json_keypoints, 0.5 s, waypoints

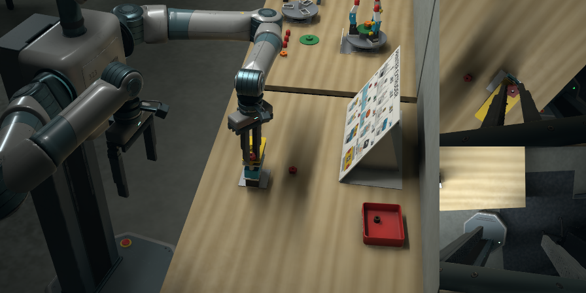R 395 -300 363, 0 0 -100, 0 -100 0, 128. L 525 103 140, 0 0 -100, -52 -85 0, 25. Base. Camera 1057 -1227 1333, -34 70 -63, 92 40 -5
{"right": {"points": [395.1, -300.0, 482.8, 395.5, -226.2, 362.6, 395.3, -374.2, 362.9]}, "left": {"points": [524.9, 102.9, 259.6, 512.9, 83.6, 139.6, 536.7, 122.3, 139.6]}, "base": [0.0, 0.0, 0.000]}

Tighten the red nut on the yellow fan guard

{"right": {"points": [395.7, -300.0, 482.7, 396.0, -226.3, 362.6, 395.8, -374.3, 362.9]}, "left": {"points": [526.2, 103.1, 258.7, 508.7, 106.4, 138.8, 542.1, 99.1, 138.6]}}
